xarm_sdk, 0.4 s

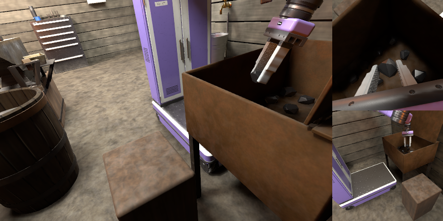R 555 -214 211, -19 -33 -93, -86 51 -1, 42. Camera 853 -635 406, -79 32 -51, 45 88 -13
arm.set_servo_cartesian([554.6, -213.9, 210.7, -179.6, -22.3, -121.1])
arm.set_gripper_position(321)

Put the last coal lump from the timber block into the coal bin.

arm.set_servo_cartesian([555.4, -207.1, 206.2, -179.9, -22.2, -122.1])
arm.set_gripper_position(247)
